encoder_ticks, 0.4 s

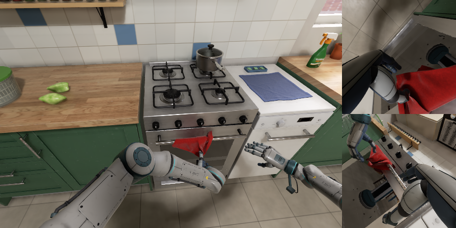R joints 70 49 58 41 59 -79 -122, 628 -335 729, 53 45 -72, 28 71 64, 93, tips 15 -10 122, 21 103 119, 4 105 123, -12 105 119, -28 102 98. L joints 80 -9 50 66 -120 -70 -43, 608 -72 692, 98 13 -12, 12 3 99, 55, tips 14 -13 122, 21 -82 123, 4 -83 123, -13 -83 119, -27 -84 106. Torso joints 744. Camera 133 12 1408, 74 10 -66, 14 -99 0
2840,2604,2703,2516,2721,1151,661,93,15,-10,122,21,103,119,4,105,123,-12,105,119,-28,102,98,2956,1948,2618,2804,679,1247,1564,55,14,-13,122,21,-82,123,4,-83,123,-13,-83,119,-27,-84,106,744

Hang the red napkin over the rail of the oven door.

2843,2606,2702,2520,2719,1153,659,93,15,-10,122,21,103,119,4,105,123,-13,105,119,-28,101,98,3000,2001,2629,2977,708,1174,1649,55,14,-12,122,21,-82,123,4,-83,123,-13,-83,119,-27,-84,106,744
